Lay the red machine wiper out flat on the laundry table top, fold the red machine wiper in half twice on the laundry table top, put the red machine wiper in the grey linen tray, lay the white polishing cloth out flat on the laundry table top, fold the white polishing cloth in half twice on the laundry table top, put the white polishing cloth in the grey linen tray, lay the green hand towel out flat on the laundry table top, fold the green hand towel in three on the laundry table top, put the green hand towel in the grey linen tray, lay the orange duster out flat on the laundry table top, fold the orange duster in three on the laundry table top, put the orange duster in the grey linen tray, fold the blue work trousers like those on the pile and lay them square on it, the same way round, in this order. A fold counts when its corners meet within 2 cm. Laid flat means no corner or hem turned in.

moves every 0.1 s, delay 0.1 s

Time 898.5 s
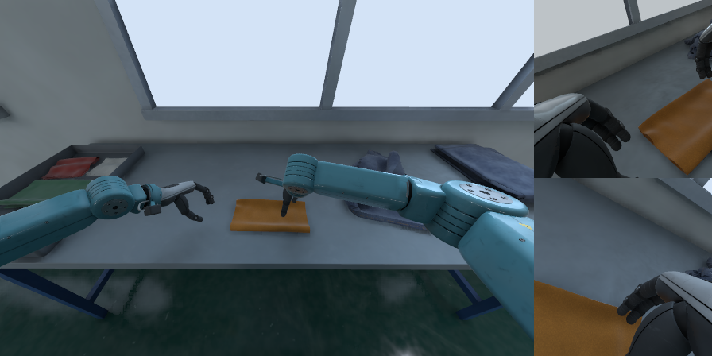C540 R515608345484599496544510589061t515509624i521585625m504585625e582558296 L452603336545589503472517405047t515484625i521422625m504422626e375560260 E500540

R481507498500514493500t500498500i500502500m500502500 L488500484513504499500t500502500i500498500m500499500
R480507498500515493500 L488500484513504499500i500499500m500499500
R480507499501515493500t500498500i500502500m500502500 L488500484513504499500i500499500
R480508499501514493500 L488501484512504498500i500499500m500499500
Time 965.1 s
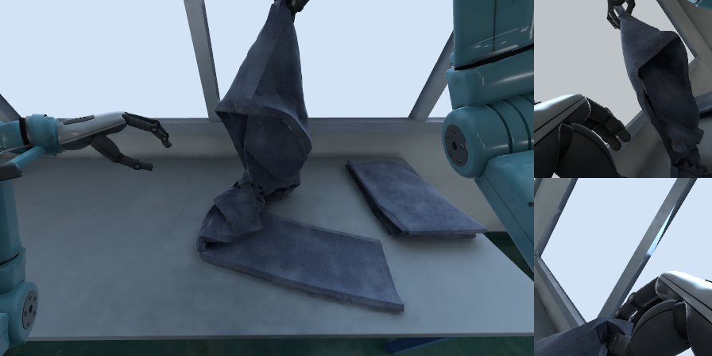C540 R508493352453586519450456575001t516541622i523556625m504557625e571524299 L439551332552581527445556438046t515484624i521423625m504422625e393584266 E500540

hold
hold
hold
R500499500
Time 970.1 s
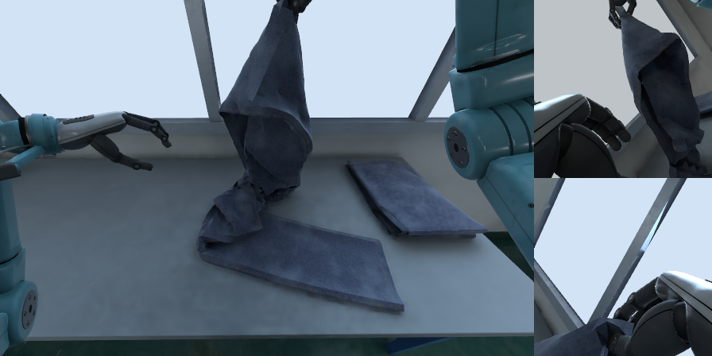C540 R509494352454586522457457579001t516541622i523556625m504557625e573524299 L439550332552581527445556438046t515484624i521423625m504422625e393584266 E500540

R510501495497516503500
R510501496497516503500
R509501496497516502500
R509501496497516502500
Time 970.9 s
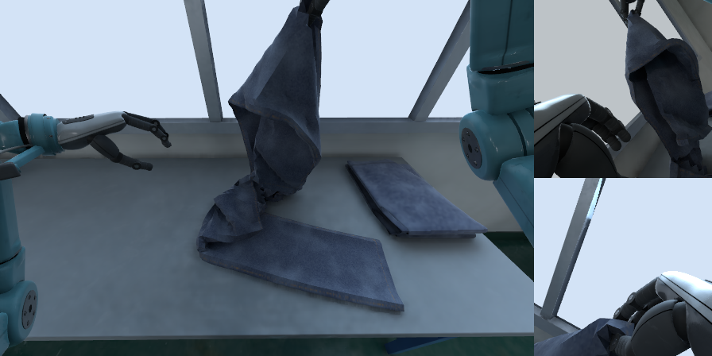C540 R518495349462586536505463593001t515541622i523556625m504557625e576523298 L439550332552581527445556438046t515484624i521423625m504422625e393584266 E500540

R507501496497517503500e501489497 L504499496501500500500
R505501495498517503500t503523490e504485495 L508498491502500499500
R505501495498517503500e504484494 L510497489
R504500495498517504500e501484495 L510496489501500498500
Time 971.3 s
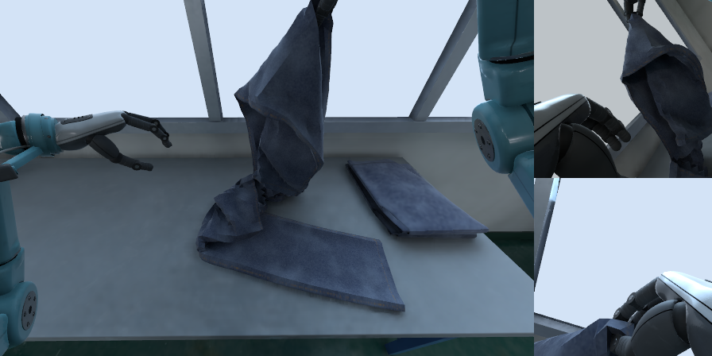C540 R521496348467586540526467591001t515541622i523556625m504557626e577519297 L441550329552581528445557439046t515484624i521423625m504422625e393585265 E500540

R504501495498517504500m501489495e499483494 L510497489501500498500
R504502496498517503500i497483493e498483494 L510498489502500498500
R503501497498517503500e497481493 L510498490
R502499495499517504500e499475489 L510496489502501499500
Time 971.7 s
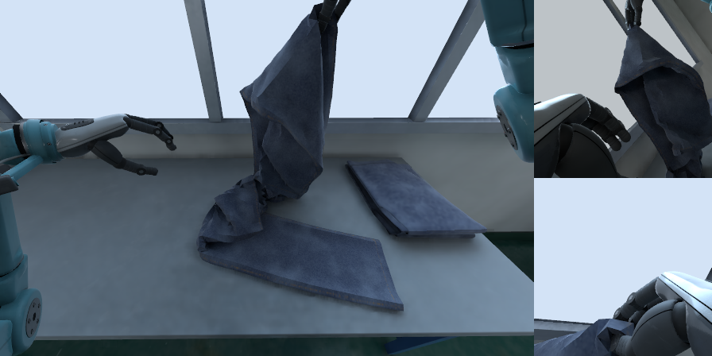C540 R523498346474585546552472581001t514541622i524555625m505558626e576511294 L446549325554578530447560440046t515484624i521423625m504422625e394588263 E500540

R503500494499517504500m500488494e500471485 L511496488502501499500
R504501496498517503500t504524489e499470483 L511498490501500498500
R504501497498517504500e495470483 L510497490501500498500
R503500495498517504500e492472483 L509495487
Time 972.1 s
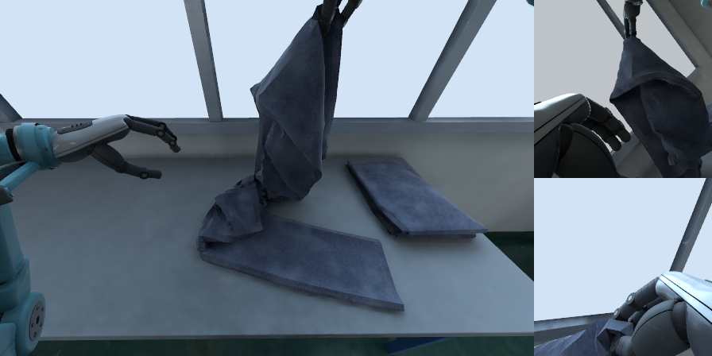C540 R525498345482585549572477566001t514541622i524555625m505558626e576499287 L451548320556577531448562441046t515484624i521423625m504422625e395589263 E500540

R503500495498517504500e489475484 L509496487502500499500
R503500497498516503500e487478485 L509497490502500499500
R502500497499510502500e491487490 L506498493
Re497495496
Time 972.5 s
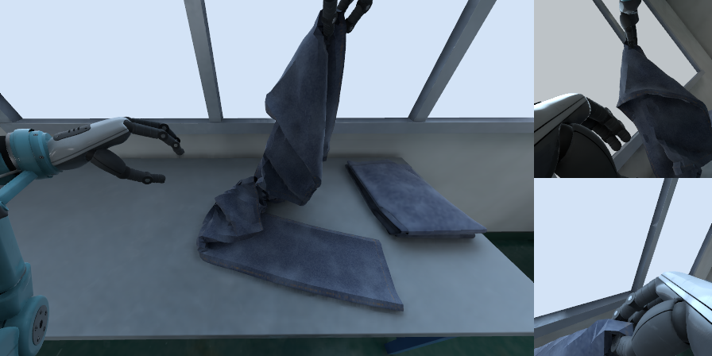C540 R526499344489585551585482549001t513541622i524555625m505558626e572492283 L454546316557575533449564443046t515484624i521423625m504422625e396590262 E500540

R500499500
hold
hold
hold
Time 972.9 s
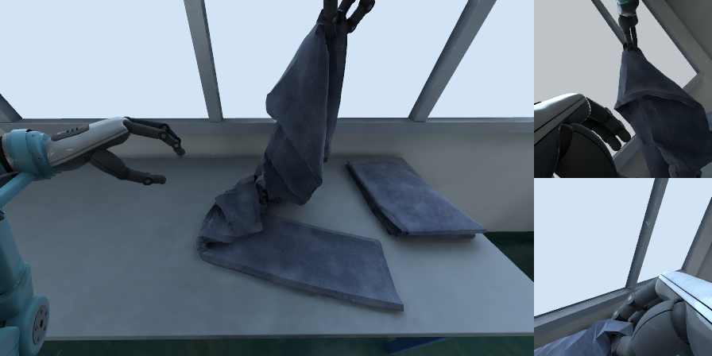C540 R526498343490585551587483547001t513541622i524555625m505558626e571490282 L455546316557575533449564443046t515484624i521423625m504422625e396590263 E500540

hold
hold
R500499499
R500499498
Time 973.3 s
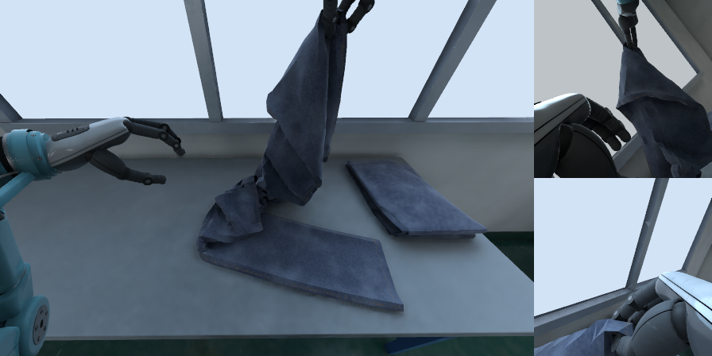C540 R526498343490586551587483547001t513541622i524555625m505558626e571490282 L455546316557575533449564443046t515484624i521423625m504422625e396590263 E500540

hold
hold
hold
hold
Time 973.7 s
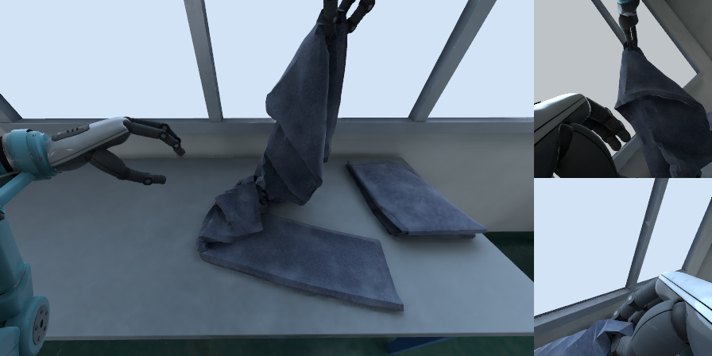C540 R526498343489586551587483547001t513541622i524555625m505558626e571490282 L455546316557575533449564443046t515484624i521423625m504422625e396590263 E500540

hold
hold
hold
hold
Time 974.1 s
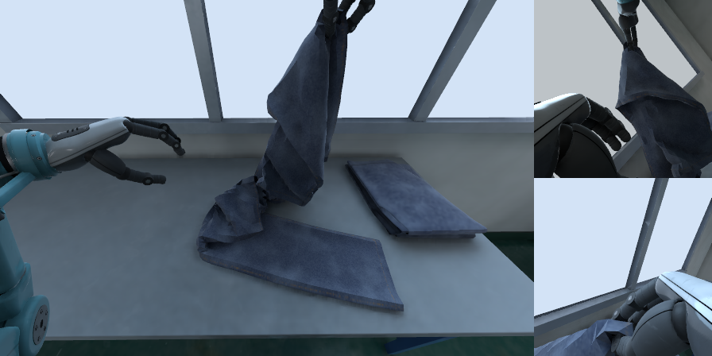C540 R526498343490586551587483547001t513541622i524555625m505558626e571490282 L455546316557575533449564443046t515484624i521423625m504422625e396590263 E500540

hold
hold
hold
hold
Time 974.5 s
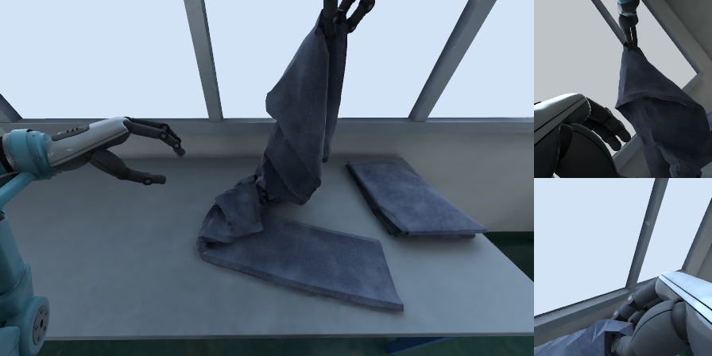C540 R526498343490586551587483547001t513541622i524555625m505558626e571490282 L455546316557575533449564443046t515484624i521423625m504422625e396590263 E500540

hold
hold
hold
hold
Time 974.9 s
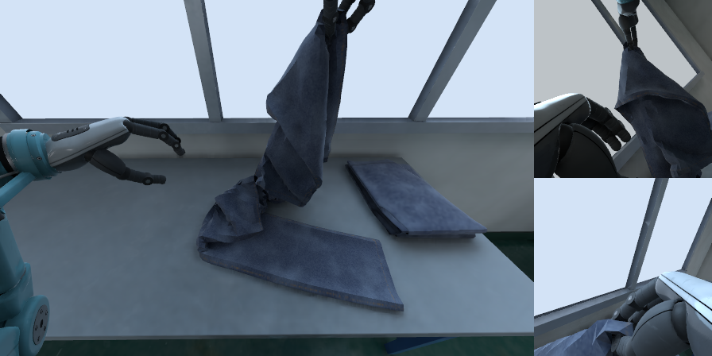C540 R526498343490586551587483547001t513541622i524555625m505558626e571490282 L455546316557575533449564443046t515484624i521423625m504422625e396590263 E500540

hold
hold
hold
hold
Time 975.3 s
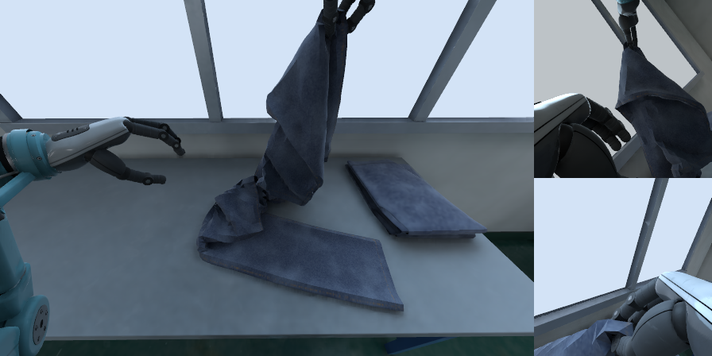C540 R526498343490586551587483547001t513541622i524555625m505558626e571490282 L455546316557575533449564443046t515484624i521423625m504422625e396590263 E500540

hold
hold
hold
hold
hold
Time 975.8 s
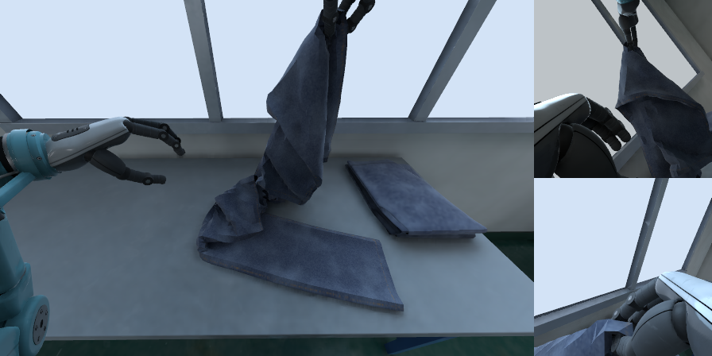C540 R526498343490586551587483547001t513541622i524555625m505558626e571490282 L455546316557575533449564443046t515484624i521423625m504422625e396590263 E500540

hold
hold
hold
hold
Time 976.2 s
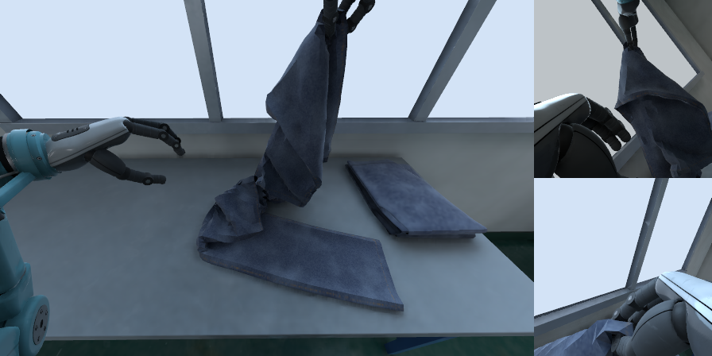C540 R526498343490586551587483547001t513541622i524555625m505558626e571490282 L455546316557575533449564443046t515484624i521423625m504422625e396590263 E500540

hold
hold
hold
hold
hold
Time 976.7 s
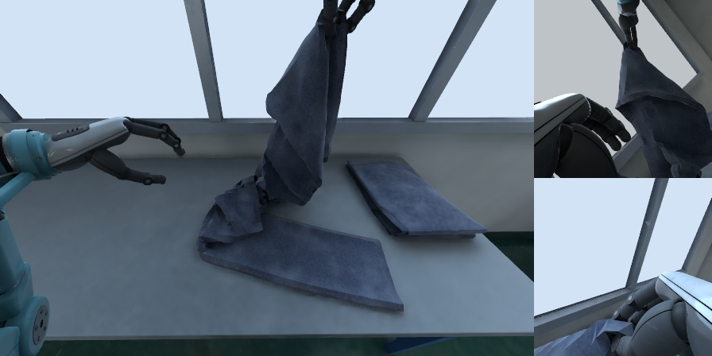C540 R526498343490586551587483547001t513541622i524555625m505558626e571490282 L455546316557575533449564443046t515484624i521423625m504422625e396590263 E500540

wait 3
R500497499 L500499500
R500495499e499496498 L500496499e498495497
R500491499501501500500e499492498 L500492499e495489494
R501488498e499490498 L500488498e493485492
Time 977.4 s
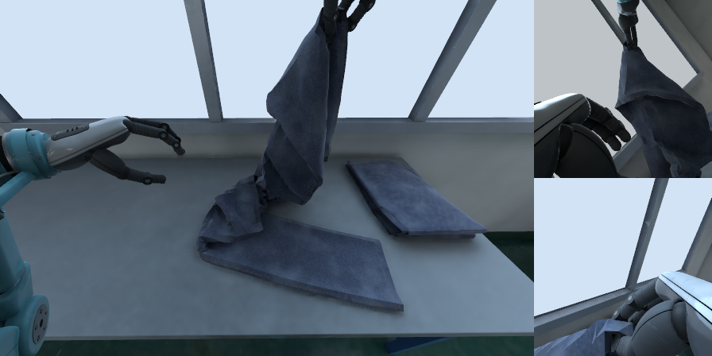C540 R526498343490585551587483547001t513541622i524555625m505558626e571490281 L455546316557575533449564443046t515484624i521423625m504422625e395589262 E500540

R501485498e499488497 L500486499e494482492
R500481499e498485497 L500483499e495479492
R500478499e497482497 L500479499e495476492
R500476499e497481496 L500476499e495473493
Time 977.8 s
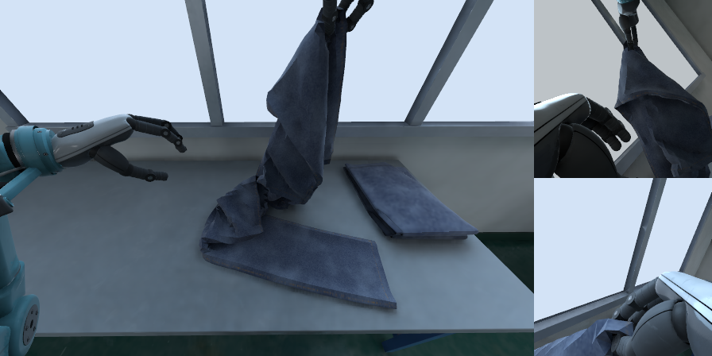C540 R526498345490585551587482546001t513541622i524555625m505558626e570491283 L455546318557575533449564443046t515484624i521423625m504422625e393588262 E500540

R500472499e496480496 L500474500e495471495
R500471499e495480497 L500473500501500500500e495470496
R500474499e496481497 L500474500e496472495
R500476500e497481497 L500476499e498474495
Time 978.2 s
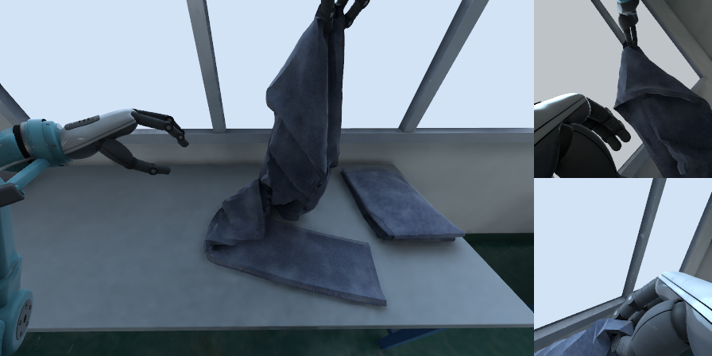C540 R526497349490585551587482546001t513541622i524555625m505558626e569492285 L455544322557575533449564443046t515484624i521423625m504422625e391585264 E500540

R500477500e498481497 L500478500e499476495
R500477499e498481497 L500478500e499476495
R500477499501500500500e498481497 L500478500e498476495
R500476500e497482498 L500478499e498475496
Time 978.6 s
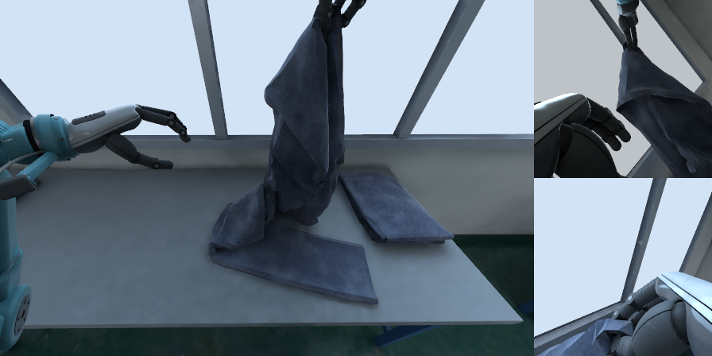C540 R526497352490585551587483546001t513541622i524555625m505558626e567494288 L455544325557575534449565444046t515484624i521423625m504422625e390584265 E500540

R500478500e497482498 L500479500e499477496
R500478500e497481498 L500479500e499477497
R500478499e497482498 L500479500e499477497
R500477499e497482498 L500479500e499477497
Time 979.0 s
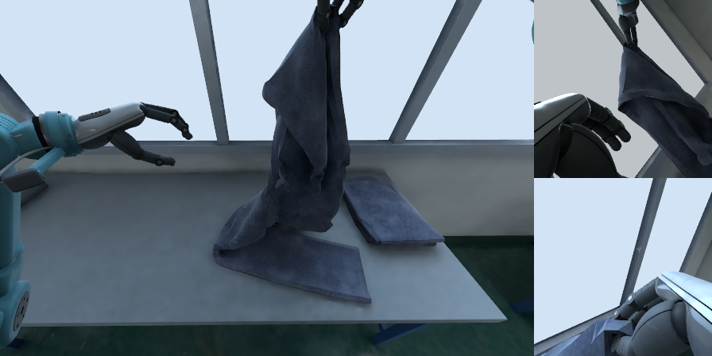C540 R526497355490585552587482546001t513541622i524555625m505558626e566495290 L455544328557575533449565443046t515484624i521423625m504422625e389582266 E500540

R500478499e498482498 L500480500e499478496
R500479500e498481498 L500480500e500478496
R500479500e498481498 L500480499e500478496
R500477500e497481498 L500478500e499476497
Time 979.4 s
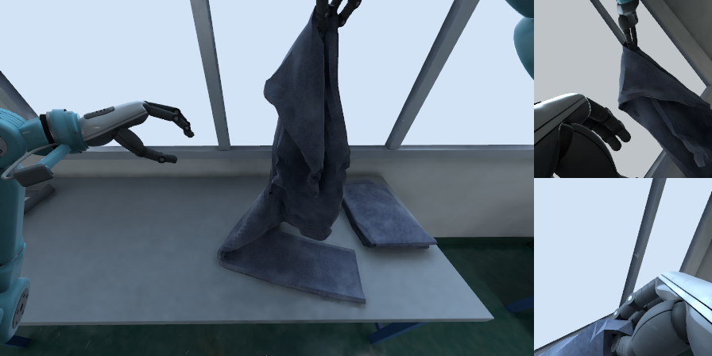C540 R526497357490585552587482546001t513541622i524555625m505558626e565497291 L455544330557575534449565444046t515484624i521423625m504422625e389582267 E500540

R500477499e497481498 L500478500e499476497
R500478499e498481499 L499479500e499477497
R500479499e498481499 L500480499e499478497
R500478500e498481498 L500481500e499478497
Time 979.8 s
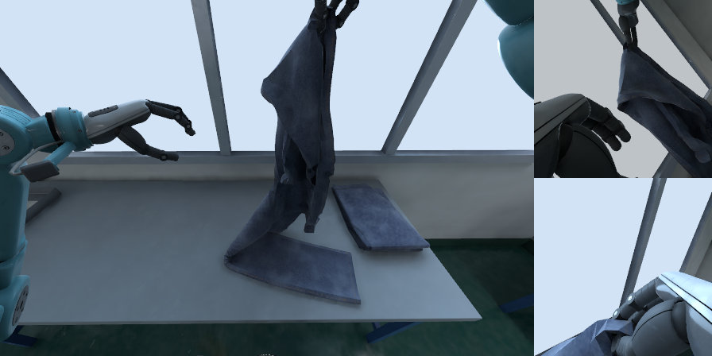C540 R526497359490585552587482546001t513541622i524555625m505558626e564498292 L455544332557575534449565444046t515484624i521423625m504422625e389582268 E500540

R500478500e498481499 L500481500499500500500e499478498
R500478500e498481499 L500479500e499477498
R501477499500500500500e498480499 L500477500e499476499
R501477499e498480499 L500478500e499478498
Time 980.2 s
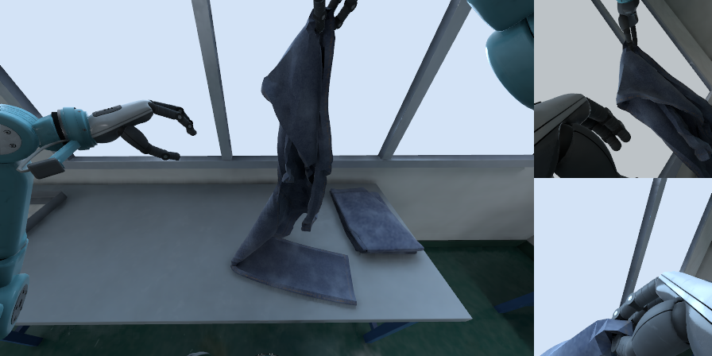C540 R526497361490585552587482546001t513541622i524555625m505558626e563498294 L455545334557575533449564443046t515484624i521423625m504422625e388579269 E500540

R500477499e498480499 L500479499e499478498
R499479500e498480499 L500480499e499479497
R499479500e499480499 L500480500e499479497
R500477499e498479499 L500479500e499477498
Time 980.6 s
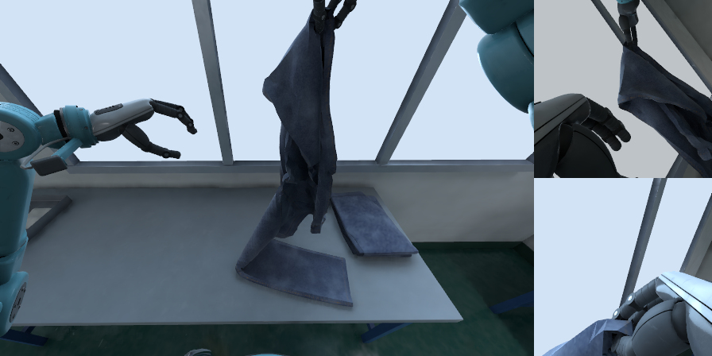C540 R526497362490585551587482546001t513541622i524555625m505558626e562500294 L455545335557575533449564443046t515484624i521423625m504422625e388580269 E500540

R501477499e499479499 L500479500e499477498
R500477499e499479499 L500478500e499477498
R500477500e498479499 L500478500e498476498
R500477500e498479499 L500478499e498477498
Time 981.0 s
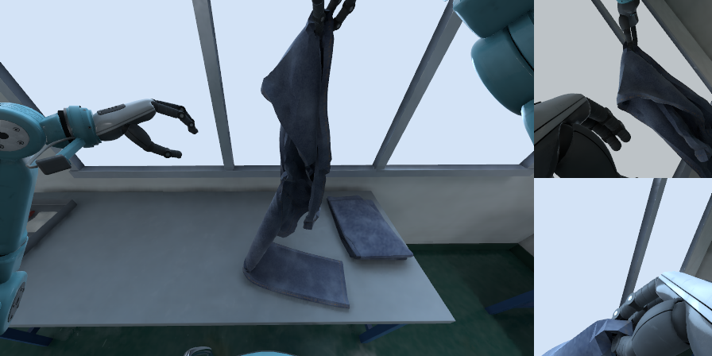C540 R526498363490585551587482546001t513541622i524555625m505558626e562501295 L455545336557575533449564443046t515484624i521423625m504422625e388580269 E500540

R500478499e499480499 L499480499e499478498
R500478499e499480500 L500480499e499478498
R500479499e500479500 L500480500e498478498
R500480499e500480500 L500481500e498478497
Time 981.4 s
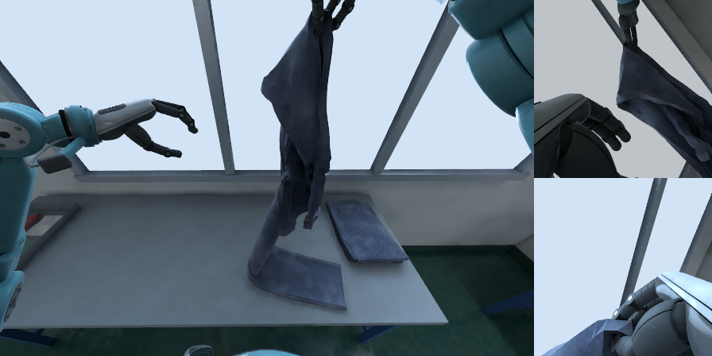C540 R526498364490585552587482546001t513541622i524555625m505558626e561501295 L455545336557575533449564443046t515484624i521423625m504422625e387579269 E500540

R501483499500500500500e502482501 L500484500e498480496
R500486499e501485501 L500487500e498484496
R500490499e501490501 L500491499e498489497
R500493500e500495500 L500495499e498493498
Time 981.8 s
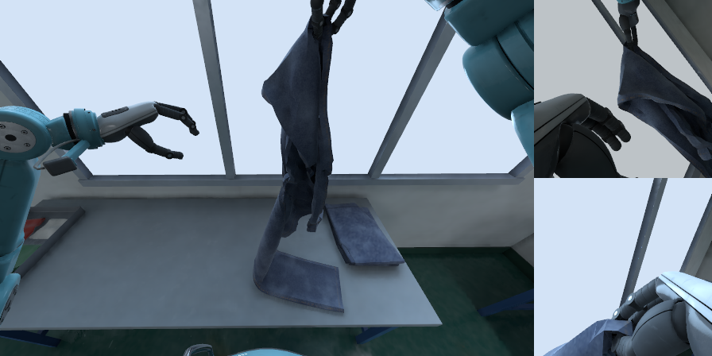C540 R526500364490585551587482546001t513541622i524555625m505558626e562502296 L455547337557575533449564443046t515484624i521423625m504422625e386579268 E500540

Re499498499
hold
hold
hold
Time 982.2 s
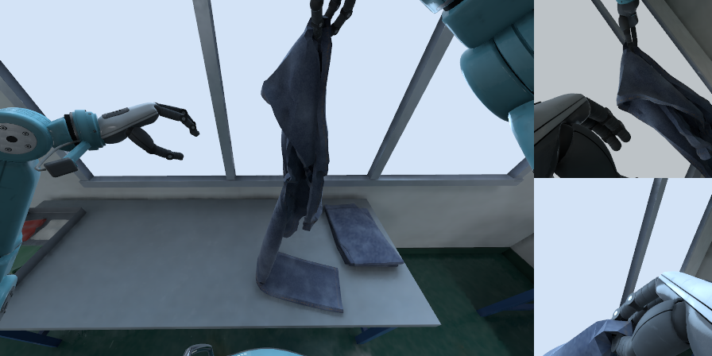C540 R526500365490585551587482546001t513541622i524555625m505558626e562502296 L455547337557575533449564443046t515484624i521423625m504422625e386579268 E500540

hold
hold
hold
hold
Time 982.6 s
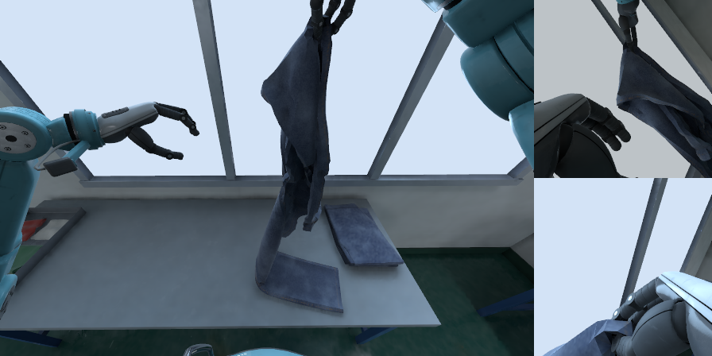C540 R526499365490585551587482546001t513541622i524555625m505558626e562502296 L455547337557575533449564443046t515484624i521423625m504422625e386579268 E500540

hold
hold
hold
hold
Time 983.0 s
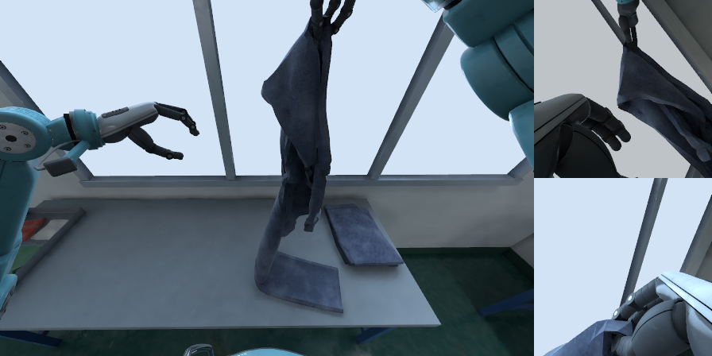C540 R526499365490585551587482546001t513541622i524555625m505558626e562502296 L455547337557575533449564443046t515484624i521423625m504422625e386579268 E500540

hold
hold
hold
hold
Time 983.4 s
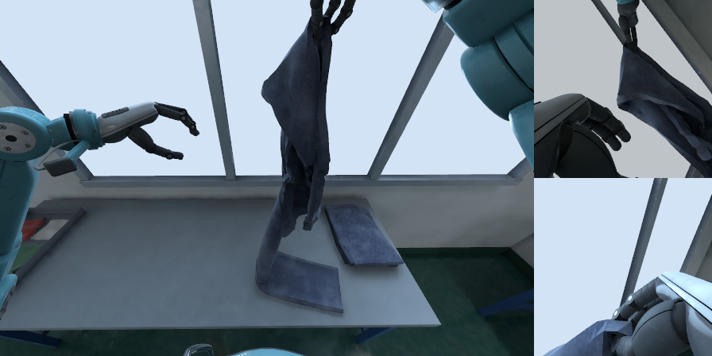C540 R526499365490585551587482546001t513541622i524555625m505558626e562502296 L455547337557575533449564443046t515484624i521423625m504422625e386578268 E500540

hold
hold
hold
hold
